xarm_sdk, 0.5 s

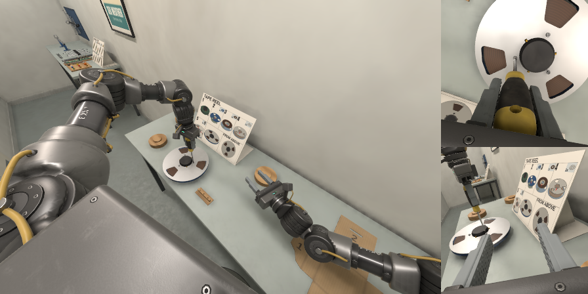R 497 97 211, 50 86 -9, 87 -50 0, 55. L 531 456 186, 0 0 -100, 7 100 0, 33. Base. Head 30 46. Camera 120 40 757, 60 35 -72, 50 -87 0
right.set_servo_cartesian([497.4, 96.8, 211.0, -179.4, -85.0, 59.3])
right.set_gripper_position(422)
left.set_servo_cartesian([530.9, 455.7, 185.7, 180.0, 0.2, 176.2])
left.set_gripper_position(255)
base.move(0.0, 0.0, 0.0)
head.move(29.9, 46.1)

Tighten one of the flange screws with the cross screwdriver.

right.set_servo_cartesian([497.4, 96.8, 210.9, -179.3, -85.0, 59.0])
left.set_servo_cartesian([529.1, 454.4, 184.4, 180.1, 0.2, 119.2])
left.set_gripper_position(4)
